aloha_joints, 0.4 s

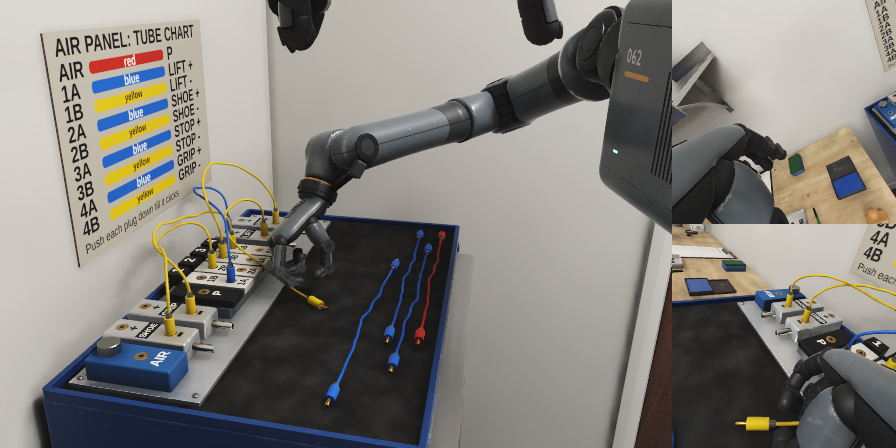R joints 17 66 -32 112 80 -51 13, 514 -213 28, -26 32 -91, 89 45 -9, 6, tips 17 31 108, 25 62 109, 6 44 75, -13 41 66. L joints 71 128 -44 114 -63 73 -164, 421 332 441, 0 0 -100, -100 0 0, 96, tips 17 13 122, 29 -106 123, 6 -107 125, -18 -107 121. Torso joints 796. Base. Camera 460 652 453, 1 -94 -35, -100 -1 0
[1.241, 2.234, -0.771, 1.985, -1.105, 1.271, -2.870, 1.00, 0.017, 0.013, 0.122, 0.029, -0.106, 0.123, 0.006, -0.107, 0.125, -0.018, -0.107, 0.121, 0.293, 1.151, -0.557, 1.958, 1.397, -0.882, 0.233, 0.06, 0.017, 0.031, 0.108, 0.025, 0.062, 0.109, 0.006, 0.044, 0.075, -0.013, 0.041, 0.066, 0.796, 0.000, 0.000, 0.000]

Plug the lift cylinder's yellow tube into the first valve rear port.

[1.242, 2.236, -0.773, 1.985, -1.103, 1.269, -2.872, 1.00, 0.017, 0.013, 0.122, 0.029, -0.106, 0.123, 0.006, -0.107, 0.125, -0.018, -0.107, 0.121, 0.295, 1.149, -0.578, 1.984, 1.335, -0.871, 0.229, 0.06, 0.017, 0.030, 0.108, 0.025, 0.062, 0.109, 0.006, 0.044, 0.075, -0.013, 0.041, 0.067, 0.796, 0.000, 0.000, 0.000]
